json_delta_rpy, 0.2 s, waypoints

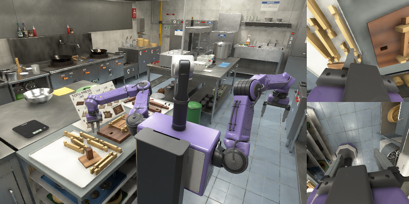R 528 -363 298, 0 0 -100, 0 -100 0, 94. L 108 616 92, 0 0 -100, 85 -53 0, 24. Base. Camera -628 -271 805, 78 47 -42, 52 -85 2

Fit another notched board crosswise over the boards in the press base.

{"right": {"position": {"x": -0.2, "y": 0.0, "z": -0.2}}, "left": {"position": {"x": -41.1, "y": 19.8, "z": -1.1}, "rotation": {"roll": 0.0, "pitch": 0.0, "yaw": 10.5}}}
